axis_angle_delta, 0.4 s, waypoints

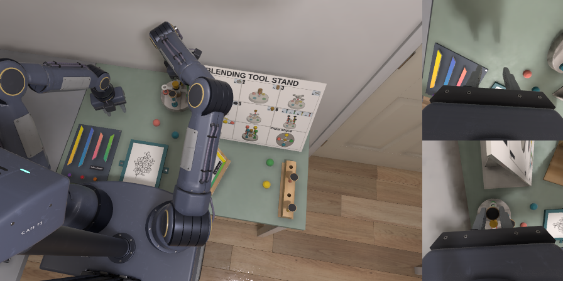R 594 -84 162, 1 -25 -97, -100 -2 -1, 28. L 445 166 94, 0 0 -100, 44 -90 0, 48. Base. Camera -9 -276 1105, 36 6 -93, 17 -99 0

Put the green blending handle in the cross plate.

right position: 0.0 0.0 -1.2; gripper: 2.4
base: 0.0 0.0 0.0
